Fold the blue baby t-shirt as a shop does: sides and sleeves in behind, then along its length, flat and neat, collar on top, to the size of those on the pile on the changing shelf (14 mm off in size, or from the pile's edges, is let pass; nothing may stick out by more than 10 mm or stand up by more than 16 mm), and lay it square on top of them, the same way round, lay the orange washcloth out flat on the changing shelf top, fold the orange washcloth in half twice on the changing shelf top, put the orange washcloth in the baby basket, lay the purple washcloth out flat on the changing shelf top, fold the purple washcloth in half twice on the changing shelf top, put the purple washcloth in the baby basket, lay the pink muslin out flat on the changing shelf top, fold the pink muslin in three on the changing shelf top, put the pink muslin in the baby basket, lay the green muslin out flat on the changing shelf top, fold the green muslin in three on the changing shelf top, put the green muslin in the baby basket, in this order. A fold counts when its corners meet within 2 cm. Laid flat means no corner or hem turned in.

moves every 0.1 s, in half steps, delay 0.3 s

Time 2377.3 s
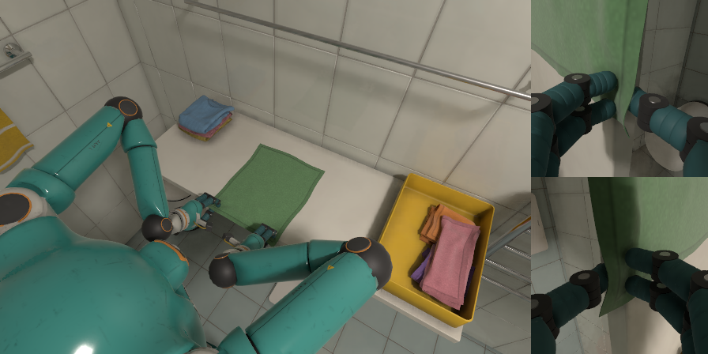C552 R500701349540564565534423555005t500489645i512512646m488511646e543631302 L456701375541564565466577446002t500510644i512490646m488490646e408626398

Rt500511495 Lm500508497
R500500500 L499500498497500502500t500491496i500508497
R500500500498500501500
L500500500
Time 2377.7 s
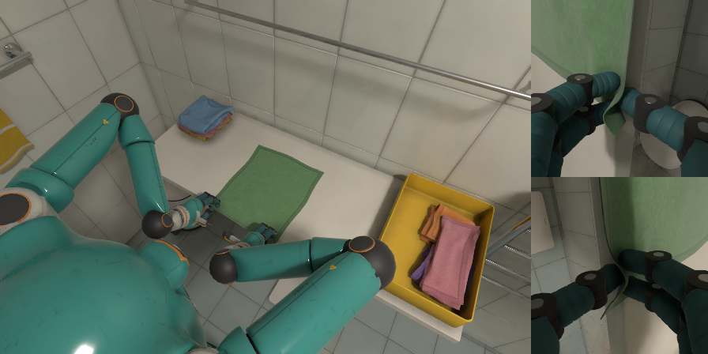C552 R500700349539568562536426558000t500495643i512507644m488507645e544628301 L456700375539567562464574443000t500506643i512493645m488494645e406623399

R500500500 Li500508497m500508497
hold
Lt500491496
hold
